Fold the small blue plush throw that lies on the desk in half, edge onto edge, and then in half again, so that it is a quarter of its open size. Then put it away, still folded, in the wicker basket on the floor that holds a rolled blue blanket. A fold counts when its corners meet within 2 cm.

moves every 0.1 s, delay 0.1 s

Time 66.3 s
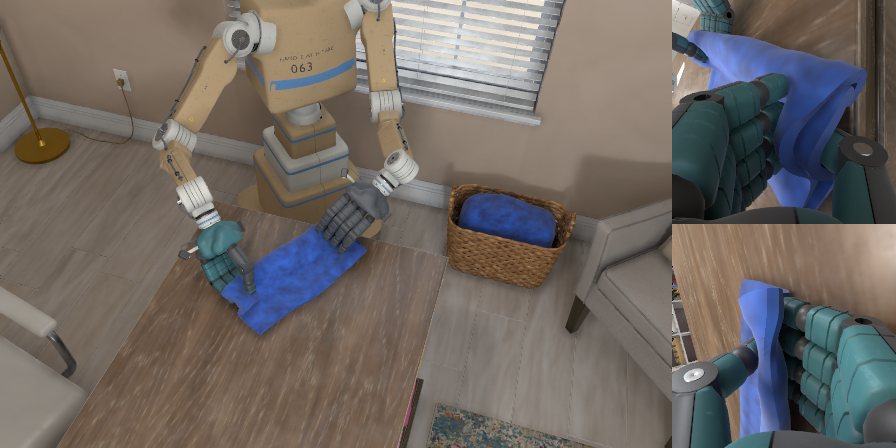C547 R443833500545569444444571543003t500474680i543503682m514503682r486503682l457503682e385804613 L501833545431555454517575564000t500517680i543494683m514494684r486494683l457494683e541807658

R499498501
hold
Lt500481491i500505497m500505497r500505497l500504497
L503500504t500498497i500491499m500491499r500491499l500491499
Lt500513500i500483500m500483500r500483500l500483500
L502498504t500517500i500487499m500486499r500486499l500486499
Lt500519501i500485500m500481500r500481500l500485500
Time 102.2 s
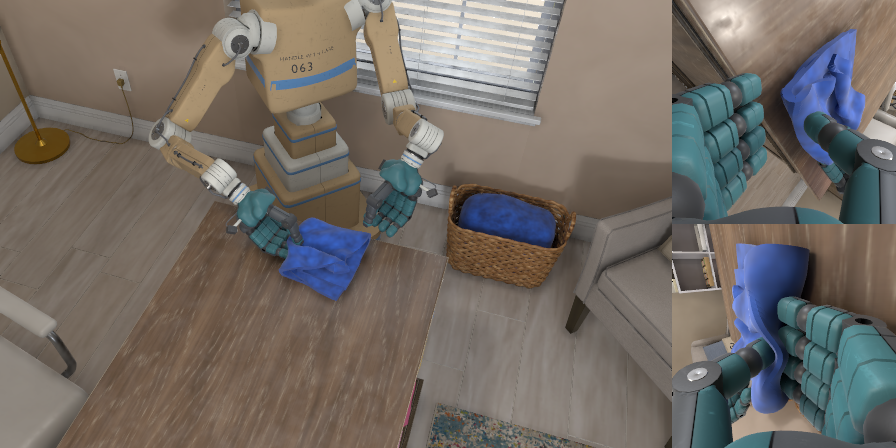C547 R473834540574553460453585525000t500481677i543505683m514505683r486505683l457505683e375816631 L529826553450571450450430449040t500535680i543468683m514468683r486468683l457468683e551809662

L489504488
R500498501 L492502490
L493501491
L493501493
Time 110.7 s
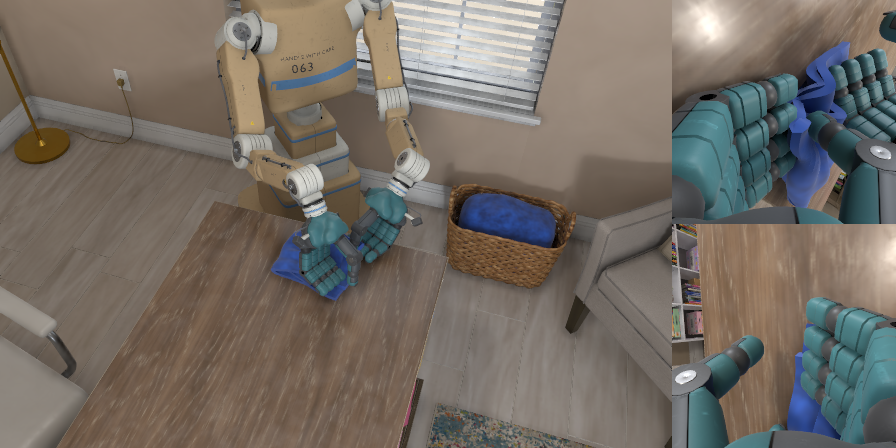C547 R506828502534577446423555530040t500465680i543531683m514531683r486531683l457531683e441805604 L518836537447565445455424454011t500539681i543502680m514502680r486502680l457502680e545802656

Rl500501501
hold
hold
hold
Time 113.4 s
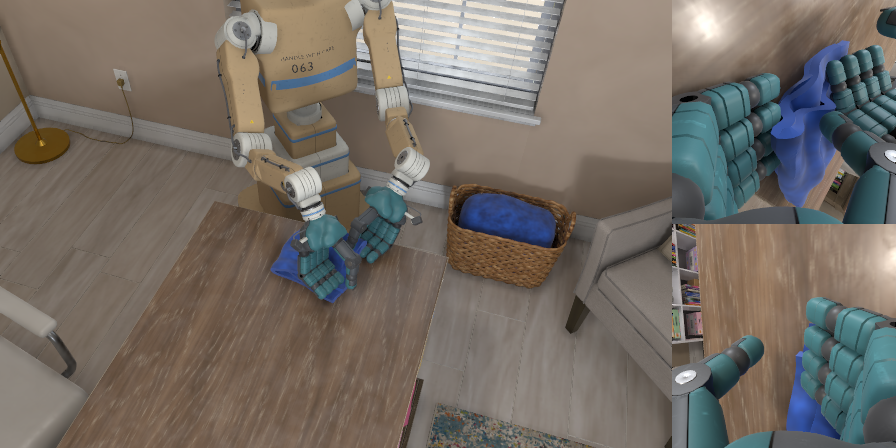C547 R504828499534577446423555531040t500465680i543531683m514531683r486531683l457531683e441802602 L518835537446564445456423454039t500551680i543486682m514486682r486486682l457486682e545802656

R495499491
R497498494
R498498498
hold
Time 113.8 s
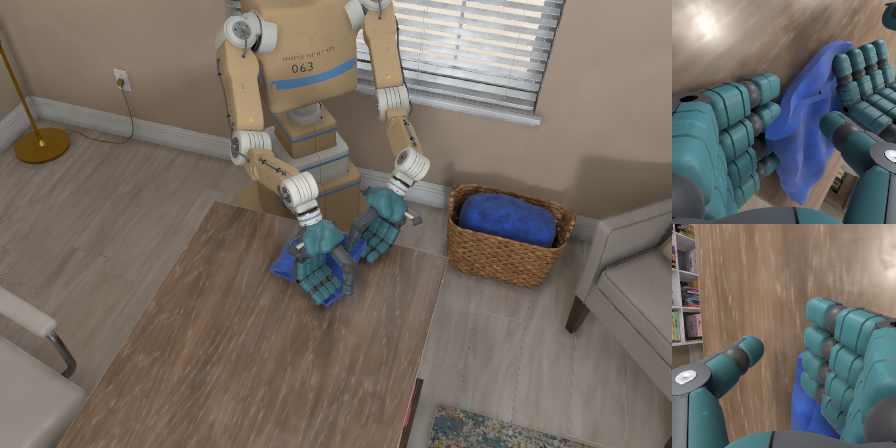C547 R503828495534577446423555531040t500465680i543531683m514531683r486531683l457531683e441800601 L518835537446564445456423454039t500551680i543486682m514486682r486486682l457486682e545802656

hold
R497499496
R494499492
R492498490
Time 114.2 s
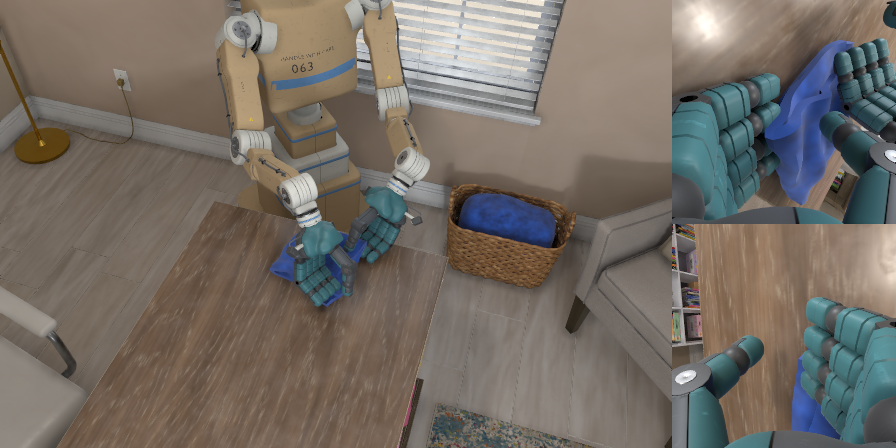C547 R501828494534577446423555531040t500465680i543531683m514531683r486531683l457531683e441798600 L518835537446564445456423454039t500551680i543486682m514486682r486486682l457486682e545802656

R493498490
R493498491
R494498492
R496498495l500503502
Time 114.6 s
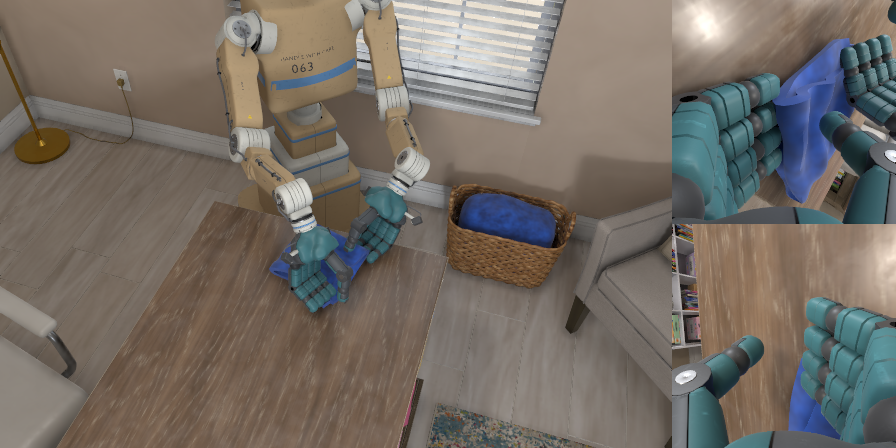C547 R499828489534577446423556531040t500465680i543531683m514531683r486531683l457531683e441795598 L518835537446564445456423454039t500551680i543486682m514486682r486486682l457486682e545802656

hold
hold
R499497502
R500489502
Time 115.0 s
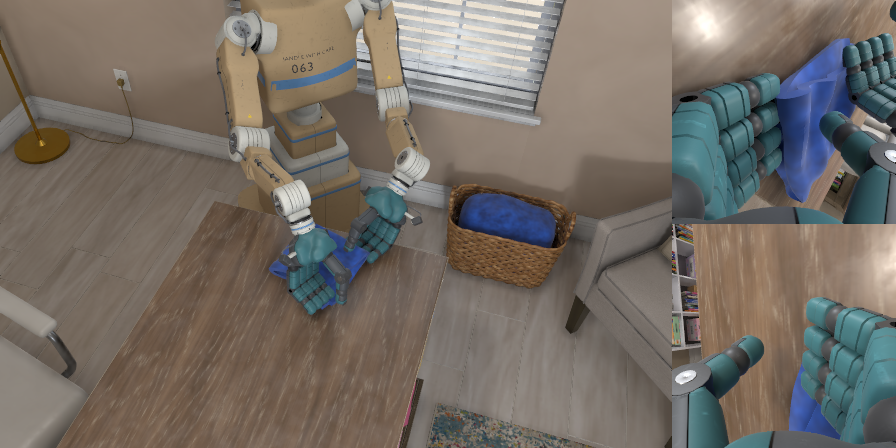C547 R498828488534577446423556531040t500465680i543531683m514531683r486531683l457531683e441794598 L518835537446564445456423454039t500551680i543486682m514486682r486486682l457486682e545802656

R499480502
R496473508500500501500l500502502
R490473514501500501500l500500501
R484479520503500501500l500500501
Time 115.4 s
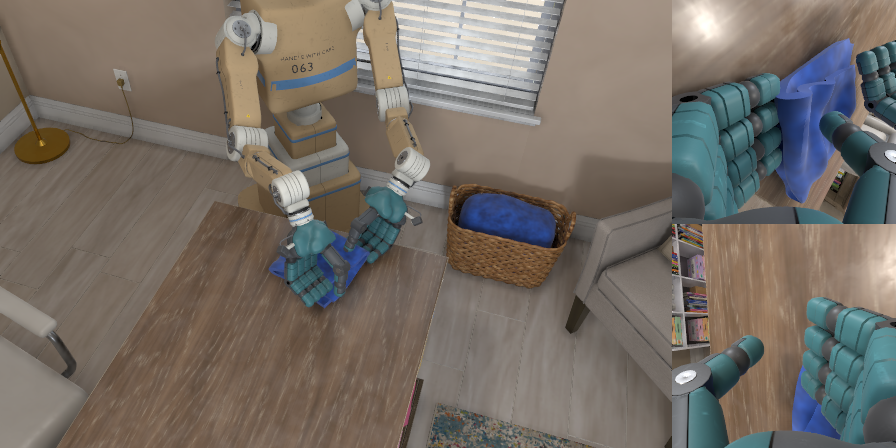C547 R496819491533577446422555531041t500465680i543532684m514532684r486532684l457532684e438794597 L518835537446564446456423454039t500551680i543486682m514486682r486486682l457486682e545802656

R479486524504500502500l500499500
R478489526504500503500l500499500
R478490525504499503500l500499500
R478491525505499502500l500500501
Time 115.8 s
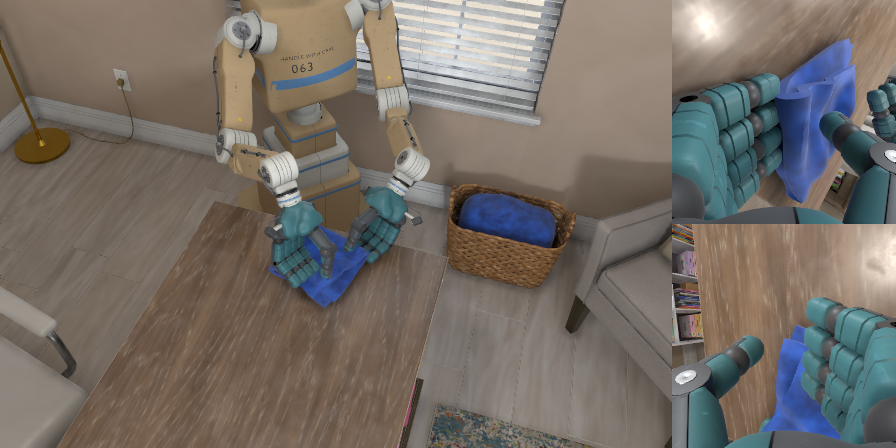C547 R487814501530581450420550533040t500465680i543531683m514531683r486531683l457531683e429798598 L518835537446564445456423454039t500551680i543486682m514486682r486486682l457486682e546802656

R479492524505500502500l500500501
R483493520504500502500l500500501
R488494515503500502500l500500501
R494496509l500500501
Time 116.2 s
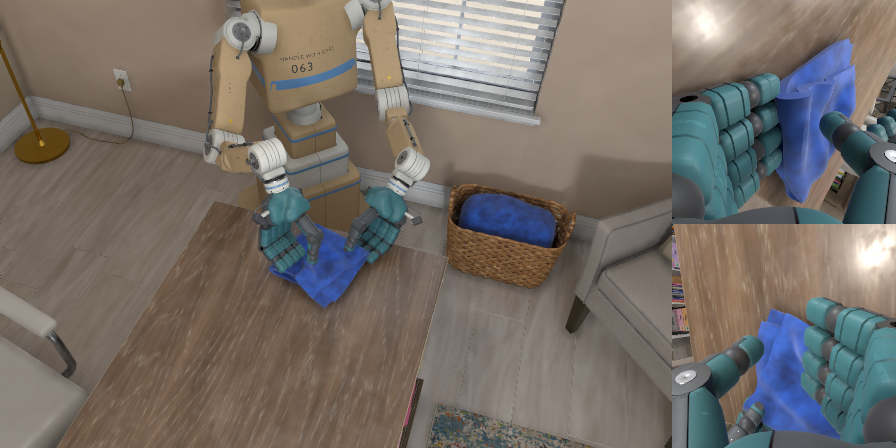C547 R479812510528584454419546536040t500465680i543531683m514531683r486531683l457531683e422799599 L518835537446564445456423454039t500551680i543486682m514486682r486486682l457486682e546802656

R498498504l500500501
Rl500500501
Rl500500501
Rl500500501
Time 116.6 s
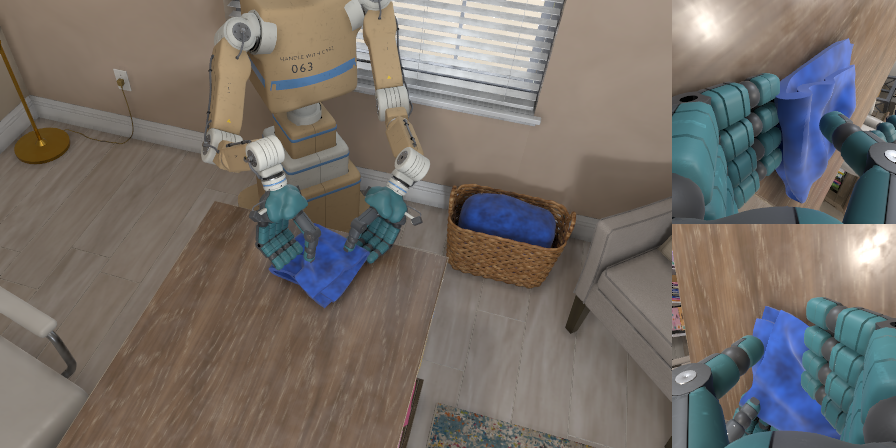C547 R478812510528585455419546536040t500465680i543531683m514531683r486531683l457531683e421799599 L518835537446564445456423454039t500551680i543486682m514486682r486486682l457486682e546802656

Rl500500501
R501497502l500500501
Rl500500501
Rl500500501
Rl500500501
Rl500500501
Rl500500501
R504501498499500499500l500500501
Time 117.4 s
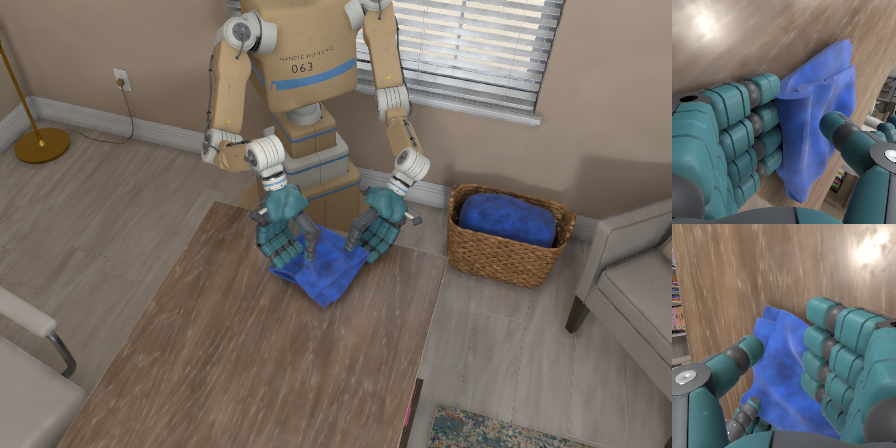C547 R478812510528585455419546536040t500465680i543531683m514531683r486531683l457531683e422799599 L518835537446564445456423454039t500551680i543486682m514486682r486486682l457486682e546802656

R509506491497500498500l500500501
R514510484496500497500l500500501
R516512481495500497500l500500501
R516512482494500497500l500500501
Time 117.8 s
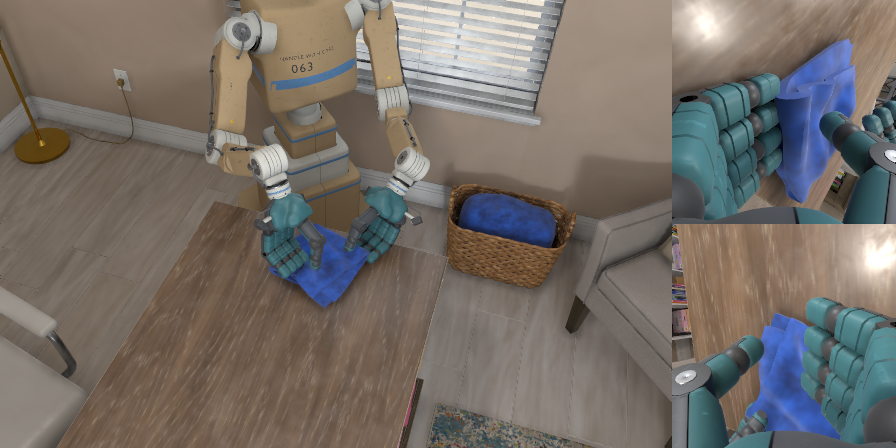C547 R484816503531582451421550534040t500465680i543531683m514531683r486531683l457531683e426800599 L518835537446564445456423454039t500551680i543486682m514486682r486486682l457486682e546802656

R514511484494500497500l500500501
R510509488496500498500l500500501
R507507493497500498500l500500501
R504507497l500500501
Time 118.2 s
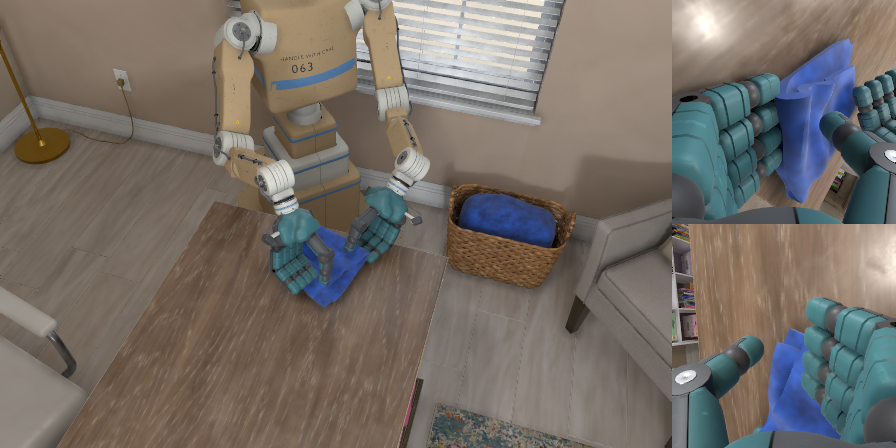C547 R489821497534578447422555531040t500465680i543531683m514531683r486531683l457531683e429801600 L518835537446564445456423454039t500551680i543486682m514486682r486486682l457486682e546802656

R502509499l500500501
R501508500499500500500l500500501
R501508501l500500501
R503507501l500500501
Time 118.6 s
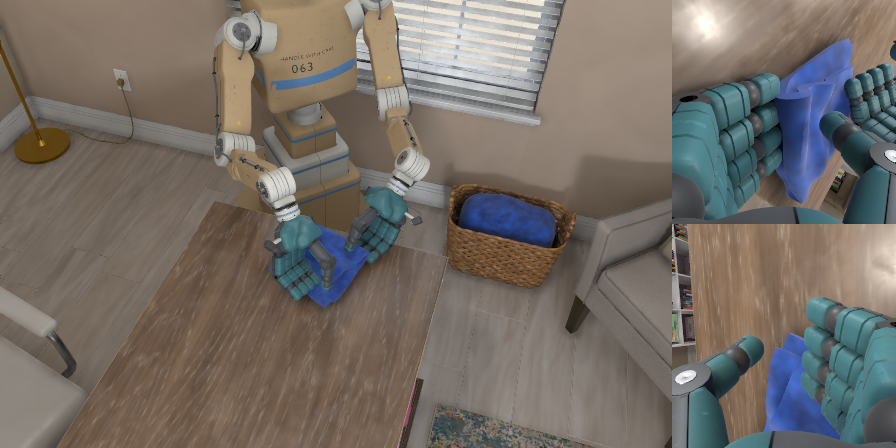C547 R489826496534577446422555530040t500465680i543531683m514531683r486531683l457531683e430803601 L518835537446564445456423454039t500551680i543486682m514486682r486486682l457486682e546802656

R508503499l500500501
R513499498l500500501
R515498498
R514499498
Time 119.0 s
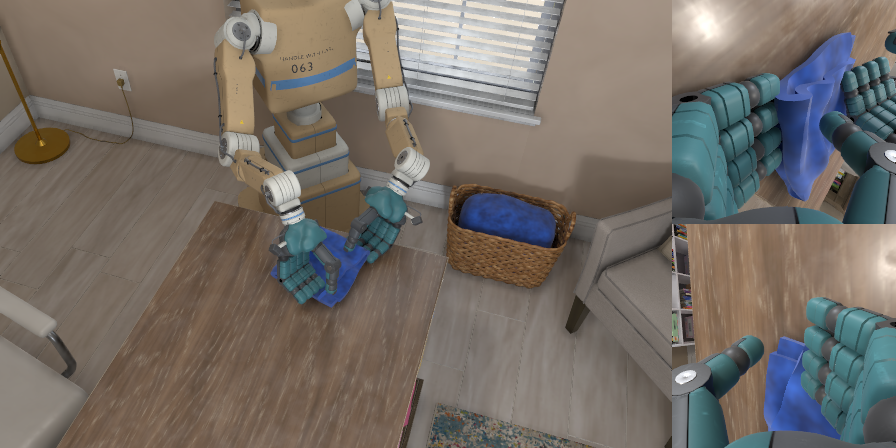C547 R494827495534577446422555530040t500465680i543531683m514531683r486531683l457531683e434801600 L518835537446564445456423454039t500551680i543486682m514486682r486486682l457486682e546802656

R513499497
R513499497
R513499498
R510498499
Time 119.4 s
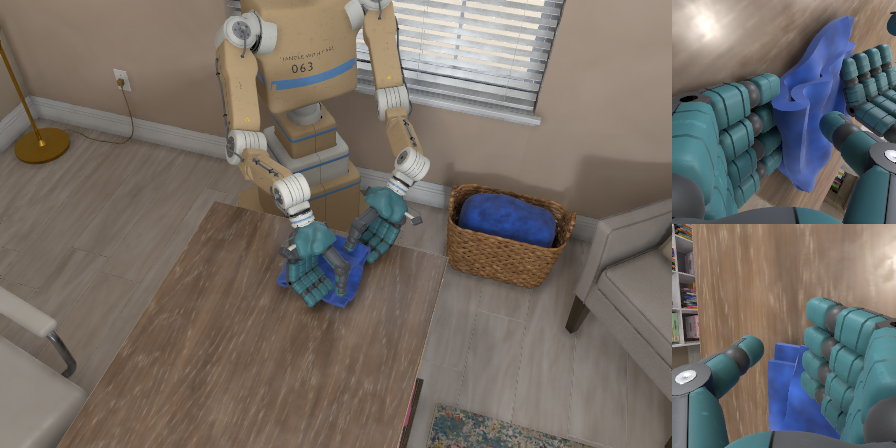C547 R499827493534577446422555530040t500465680i543531683m514531683r486531683l457531683e439798600 L518835537446564445456423454039t500551680i543486682m514486682r486486682l457486682e545802656

R505499500
hold
hold
hold
R499488502
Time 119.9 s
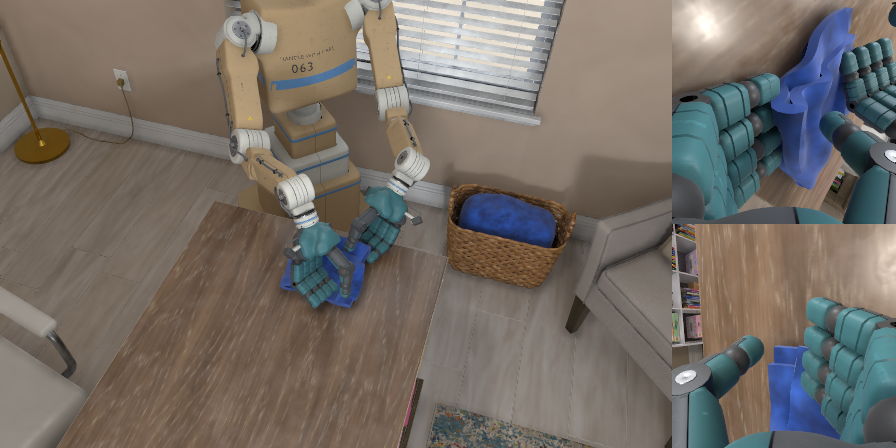C547 R501827493534577446422555530040t500465680i543531683m514531683r486531683l457531683e441798599 L518835537446564445456423454039t500551680i543486682m514486682r486486682l457486682e545802656

R498476503
R490470509500501501500
R481473516502501502500
R474481521504500502500l500500501
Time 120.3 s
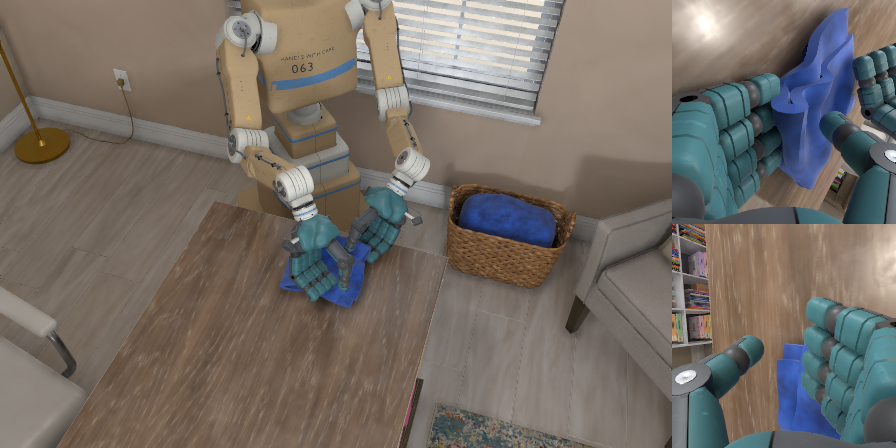C547 R498818495533578446422554531040t500465680i543531683m514531683r486531683l457531683e437797598 L518835537446564446456423453039t500551680i543486682m514486682r486486682l457486682e545802656

R471487523505499502500l500500501
R469490525505499503500l500500501
R471490524505500503500l500500501
R476492520505500503500l500500501
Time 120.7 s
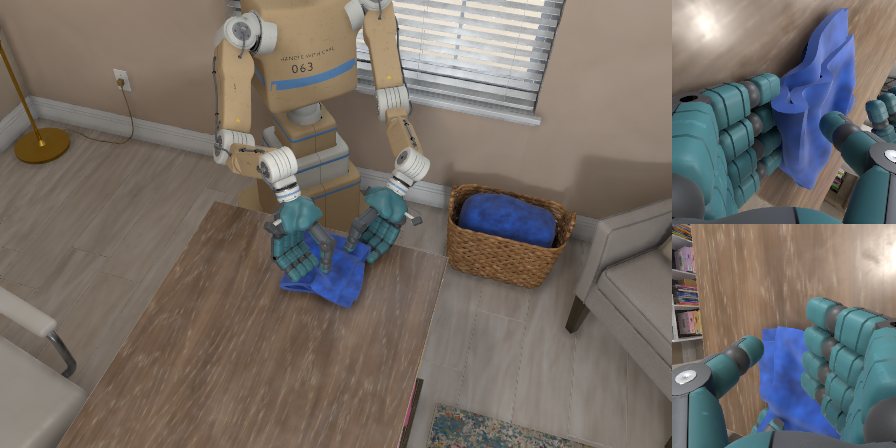C547 R485813505530582451420550534040t500465680i543531683m514531683r486531683l457531683e426799599 L518835537446564445456423454039t500551680i543486682m514486682r486486682l457486682e546802656

R481494515504500503500l500500501
R490496509l500500501
R496497504l500500501
Rl500500501
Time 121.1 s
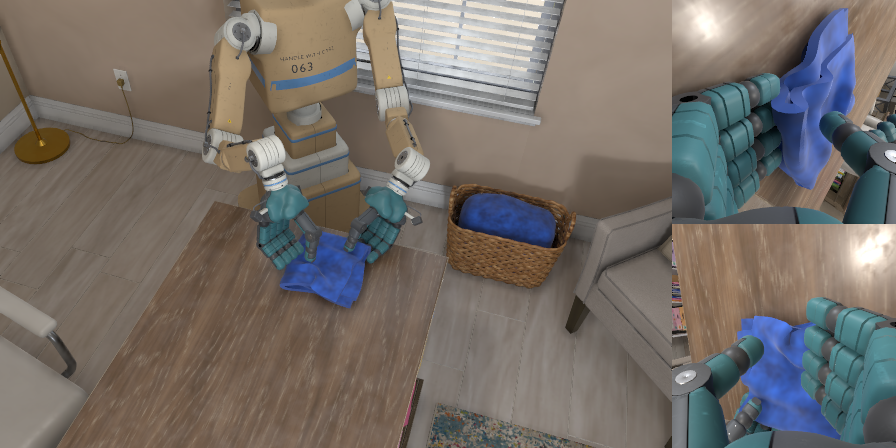C547 R479812510528585454419546536040t500465680i543531683m514531683r486531683l457531683e422799599 L518835537446564445456423454039t500551680i543486682m514486682r486486682l457486682e546802656

Rl500500501
Rl500500501 L501501504
Rl500500501 L505498510499501500500
Rl500500501 L509494517
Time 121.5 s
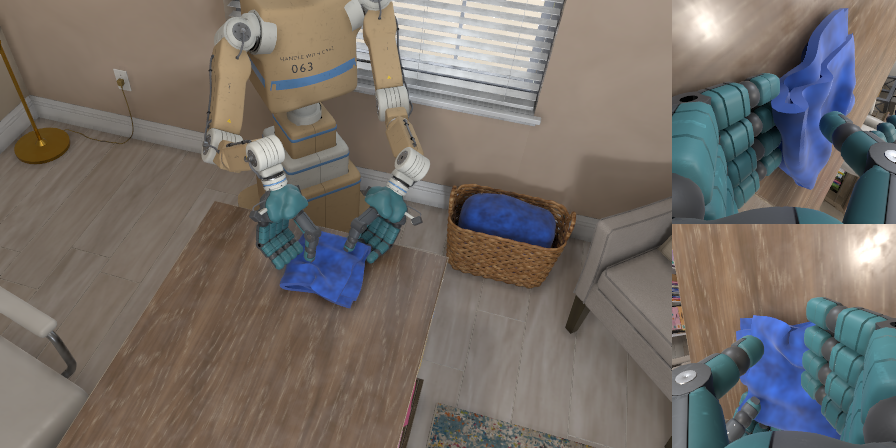C547 R478812510528585455419546536040t500465680i543531683m514531683r486531683l457531683e422799599 L518835537446564446456423454040t500551680i543485682m514485682r486485682l457485682e546803657

Rl500500501 L513492522498500501500
Rl500500501 L516492524497500502500
Rl500500501 L520494523497499504500
Rl500500501 L522493520497498506500
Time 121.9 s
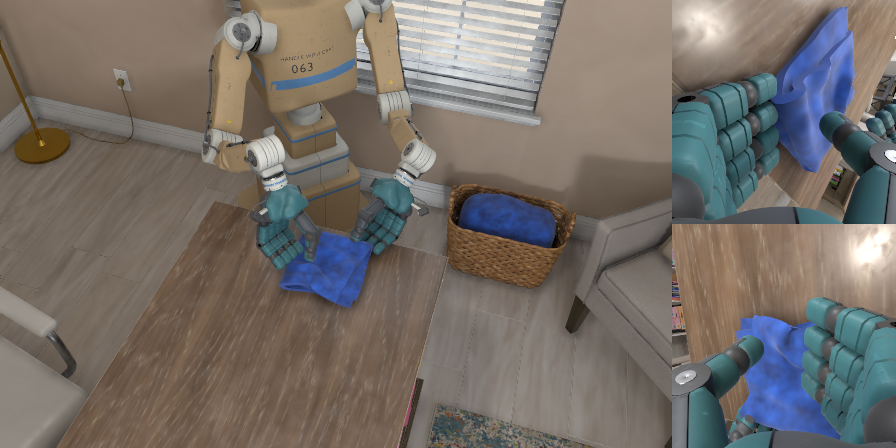C547 R479812510528585455419546536040t500465680i543531683m514531683r486531683l457531683e422799599 L524832546445561443458421456042t500551680i543483683m514483683r486483683l457483683e550813665

Rl500500501 L524493516496496509500
Rl500500501 L526493511495495511500
Rl500500501 L527495505495494513500
Rl500500501 L526497500495493515500
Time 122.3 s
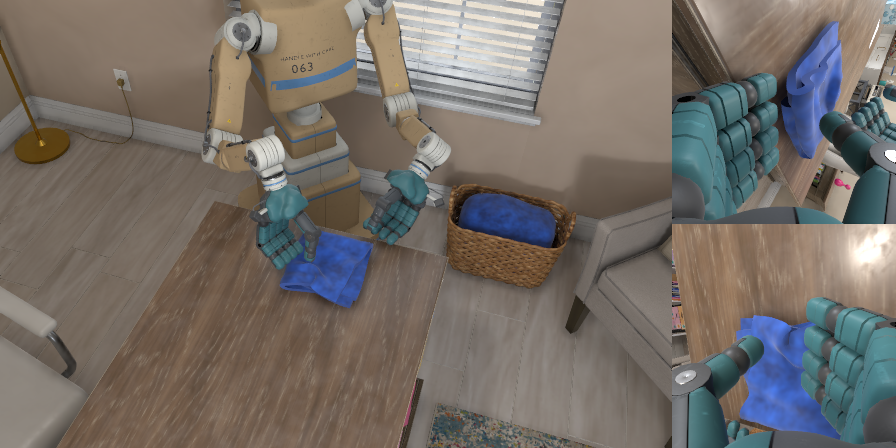C547 R479812510528585455419546536040t500465680i543531683m514531683r486531683l457531683e421799599 L535830551442550436472414458042t500551680i543483683m514483683r486483683l457483683e557819672

Rl500500501 L524501495496492516500
Rl500500501 L522503490496492516500
Rl500500501 L518504490496494514500
Rl500500501 L514503493497495510500
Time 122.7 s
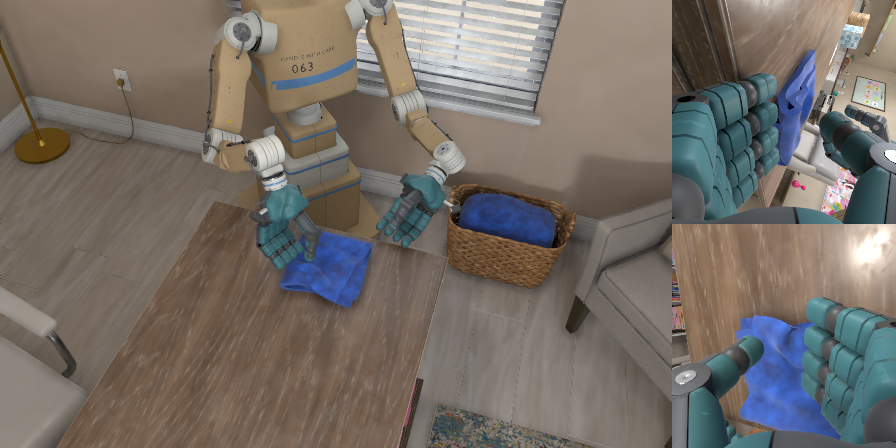C547 R479812510528585455419546536040t500465680i543531683m514531683r486531683l457531683e421799599 L545831547439532427498408461042t500551680i543483683m514483683r486483683l457483683e562819675

Rl500500501 L508500497498496505500
Rl500500501
Rl500500501
Rl500500501 Li500499501m500499501r500499501l500499501
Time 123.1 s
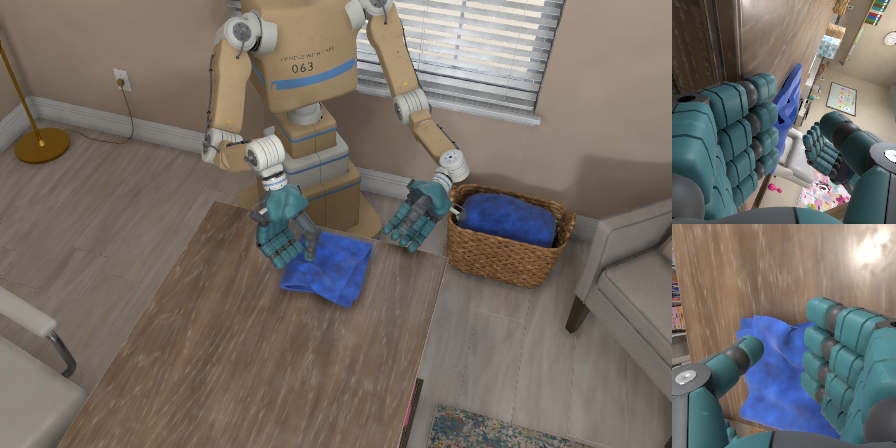C547 R478812510528585455419546536040t500465680i543531683m514531683r486531683l457531683e421799599 L548831545440526424506407464042t500551680i543483683m514483683r486483683l457483683e563819675

R501499502501500500500t500497500i500503500m500503500r500503500l500503500 L500500503500500501500
R504503504504498503500t500491500i500509500m500509500r500509500l500509500 L501501511499501502500i500498501m500498501r500498501l500498501
R507508507507497507500t500486500i500514500m500514500r500514500l500514500 L503502520498501503500
R510510509509496509500 L504503529497501505500
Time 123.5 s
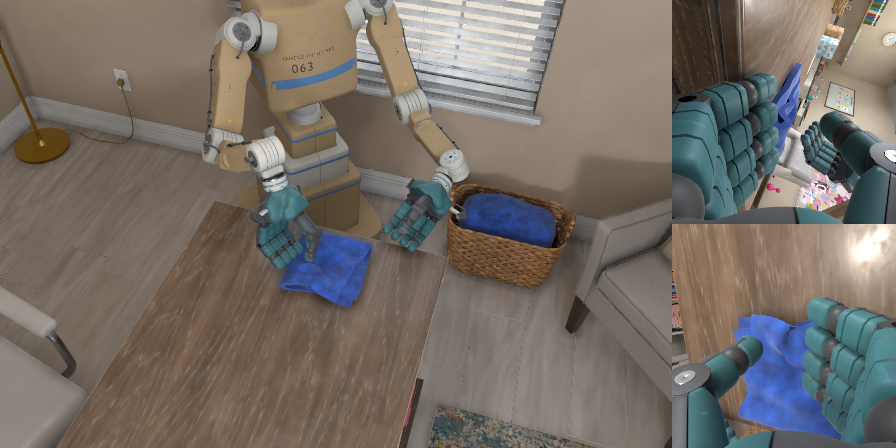C547 R480814511526588459417542536049t500462680i543536683m514536683r486536683l457536683e426797598 L549832547440524424508407464043t500551680i543482684m514482684r486482684l457482684e564822678

R510511509510496510500t500491500 L504503535496501506500i500499500m500499500r500499500l500499500
R509512509511496510500 L503508536494501507500
R509513510511496510500 L501514533493501509500i500501500m500501500r500501500l500501500
R509514509510496510500 L498521529492502511500
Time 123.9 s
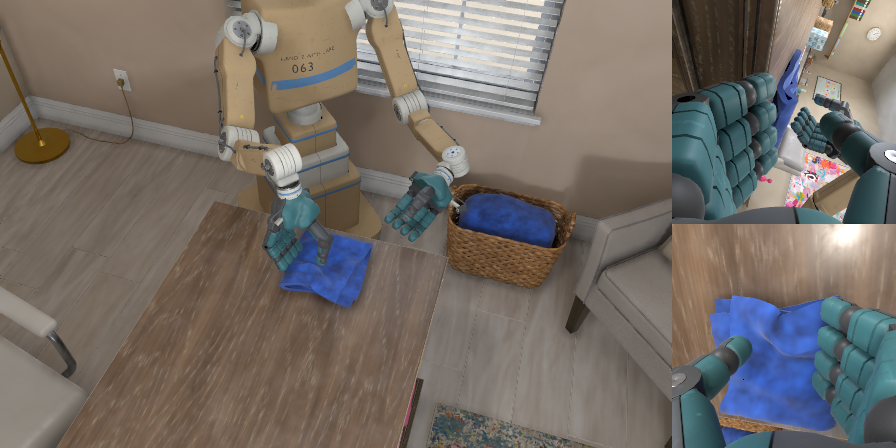C547 R483820514515596476410523536067t500452680i543545683m514545683r486545683l457545683e438790596 L551835561438513423516406471044t500551680i543481684m514481684r486481684l457481684e563832692

R509514508510496509500 L496526525491502512500
R508513507510496507500 L496529522491502512500
R505512506509497506500 L496528520492501511500
R503510505507499505500 L496521517494501509500
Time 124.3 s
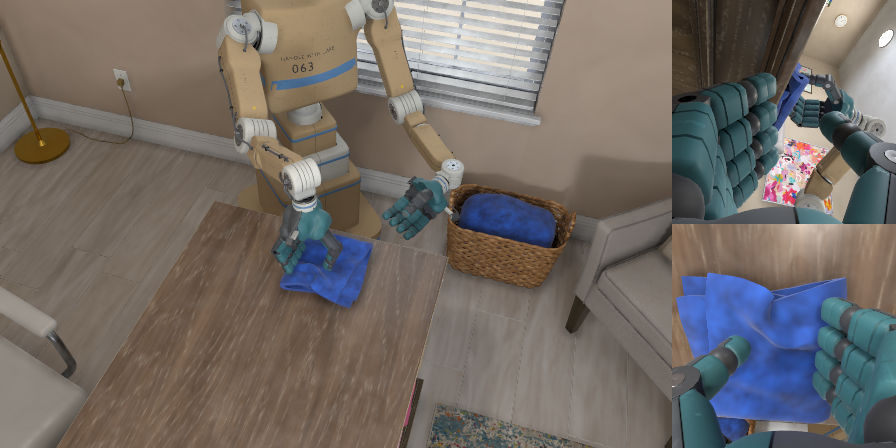C547 R487827517504600492406506533068t500452680i543545683m514545683r486545683l457545683e450780595 L550846571436492424532407482043t500551680i543482684m514482684r486482684l457482684e560836697

R502508506505499503500 L497515513495501507500
R501507505503499502500 L498506507
R499508506502500502500
R498508507501500501500
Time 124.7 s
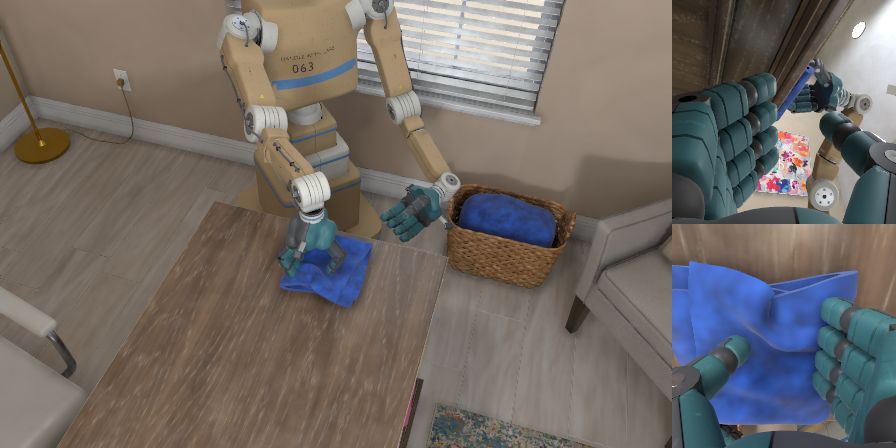C547 R488832517499600501405499531068t500452680i543545683m514545683r486545683l457545683e456769594 L549852575436482425540409487043t500551680i543482684m514482684r486482684l457482684e559836697

R498507507
R498504507
R498503507t500499500
Ri500501500m500501500
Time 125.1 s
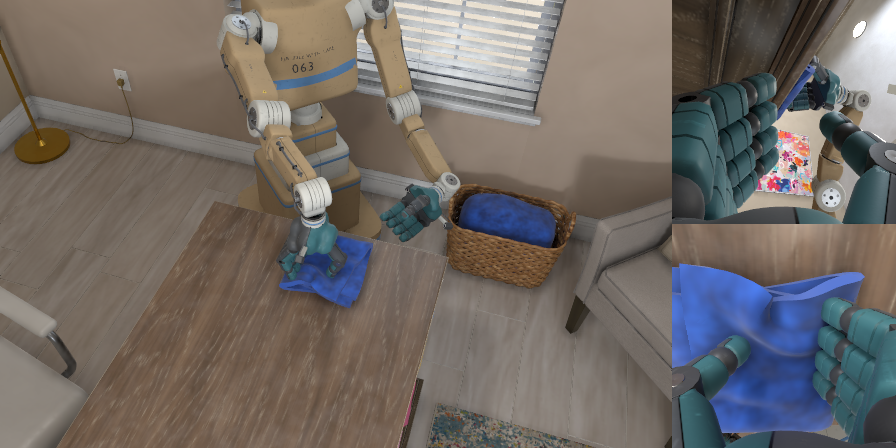C547 R488834518499600501405499531068t500452680i543545683m514545683r486545683l457545683e457769594 L549852575436483425540409487043t500551680i543482684m514482684r486482684l457482684e559836697

Rr500501500l500501500
Rt500496500i500503500m500503500r500503500l500503500
Rt500489500i500510500m500510500r500510500l500510500
Rt500481500i500517500m500517500r500517500l500517500
Rt500473499i500524499m500524499r500524499l500524499
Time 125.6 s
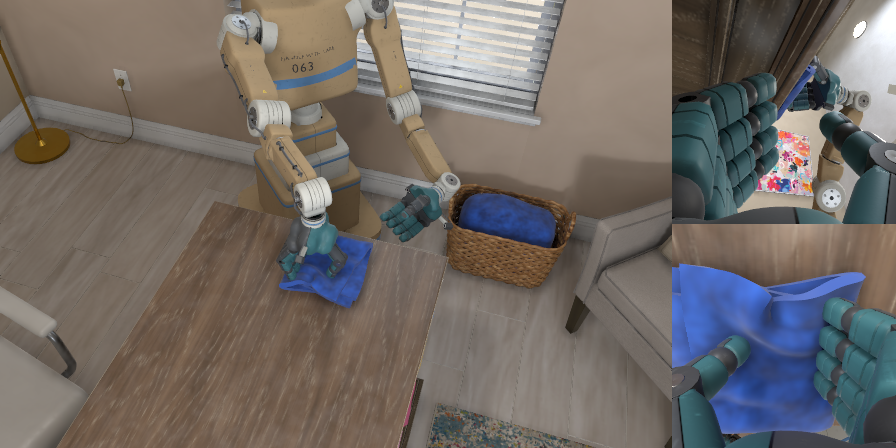C547 R488834518499600501405499531075t500449680i543550683m514550683r486550683l457550683e457769594 L549852575436483425540409487043t500551680i543482684m514482684r486482684l457482684e559836697

Rt500471498i500524499m500524499r500518500l500515500
Rt500473497i500516499m500519498r500513499l500509500
Rt500479497i500505500m500509499r500503500l500500501
Ri500497500m500498500r500497500
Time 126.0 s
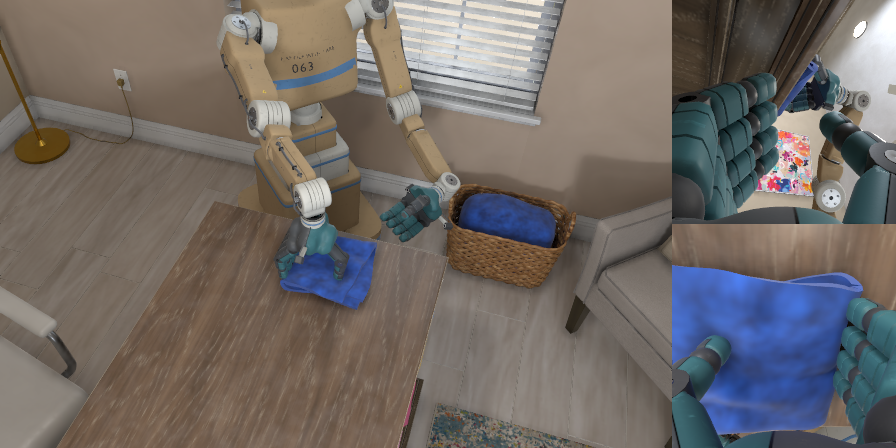C547 R488835517499600501405499531122t500425679i543572683m514572683r486572683l457572683e456769594 L549852575436483425540409487043t500551680i543482684m514482684r486482684l457482684e559836697

Ri500495501m500495501r500495501
Rt500498500
Rt500502500i500497500m500497500r500497500l500497500
Rt500505501
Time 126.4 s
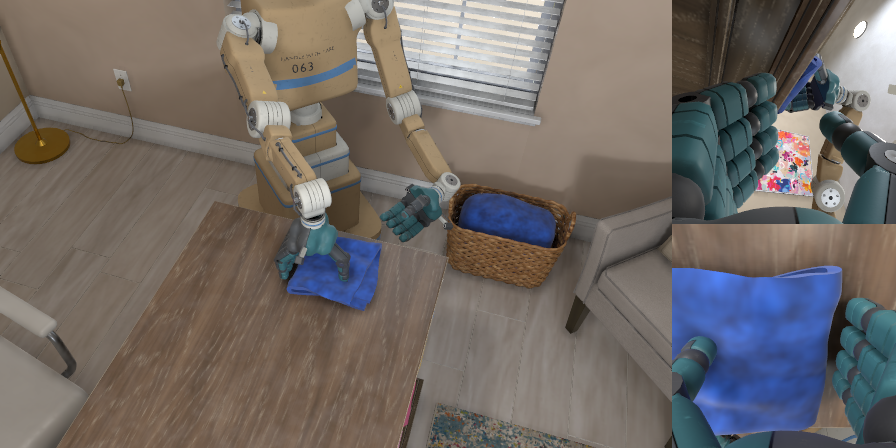C547 R488835517499600501405499531125t500417678i543568684m514568684r486568684l457568684e456769594 L549852575436483425540409487043t500551680i543482684m514482684r486482684l457482684e559836697

Rt500507502i500499500m500499500r500499500
Rt500509502
Rt500510502
Rt500511502
